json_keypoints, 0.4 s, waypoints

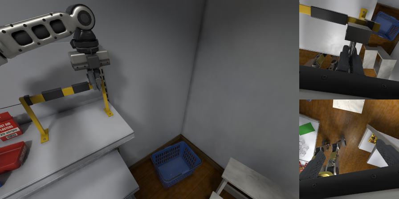R 389 -384 245, 0 0 -100, 0 -100 0, 110. L 456 356 173, 1 2 -100, 83 -56 0, 4. Base. Head 20 32. Camera 124 30 377, 80 29 -53, 34 -94 0
{"right": {"points": [388.6, -383.8, 364.8, 388.7, -318.8, 244.8, 388.6, -448.8, 244.7]}, "left": {"points": [455.3, 353.8, 292.6, 466.4, 349.2, 172.6, 446.3, 362.8, 172.7]}, "base": [0.0, 0.0, 0.000], "head": [0.345, 0.560]}

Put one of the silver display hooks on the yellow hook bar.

{"right": {"points": [389.2, -383.5, 364.9, 389.3, -318.4, 245.0, 389.2, -448.4, 244.9]}, "left": {"points": [458.7, 358.5, 283.7, 468.2, 355.2, 163.7, 451.5, 366.5, 163.8]}, "head": [0.348, 0.543]}
